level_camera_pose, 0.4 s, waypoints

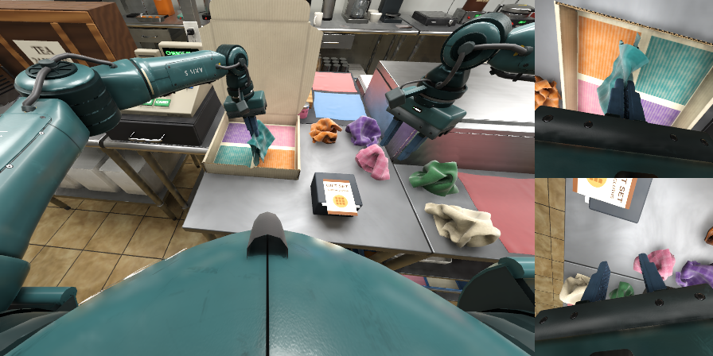R 306 293 321, 0 100 0, -42 0 91, 44. L -42 365 472, 20 98 -2, -97 20 10, 3. Base. Head 0 52. Camera 496, 0 79 62, 100 0 0
R577573330500600500458500591044 L490591368520598498403520510003 B500500500 E500500

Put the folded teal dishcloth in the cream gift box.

L472607370531595497405531510000 E499500
